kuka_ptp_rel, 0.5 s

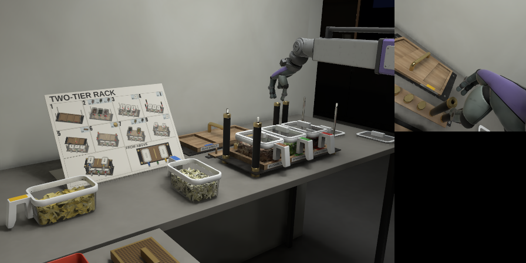R joints -9 90 270 7 -53 -12, 895 163 994, 1 0 -100, 95 31 0, 40, tips 15 20 122, 23 75 123, 6 74 123, -9 31 78, -18 32 70. Torso joints 692. Base. Camera -539 804 1274, 94 -20 -27, -21 -98 0

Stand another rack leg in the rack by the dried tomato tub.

PTP_REL {A1 -0.02, A2 -1.94, A3 -0.2, A4 0.17, A5 1.91, A6 -0.27}
GRIP(32.5)
SET_thumb({thumb_x -0.2, thumb_y 4.5, thumb_z 0.0})
SET_index({index_x 0.0, index_y -4.1, index_z 0.0})
SET_middle({middle_x 0.0, middle_y -6.0, middle_z -1.0})
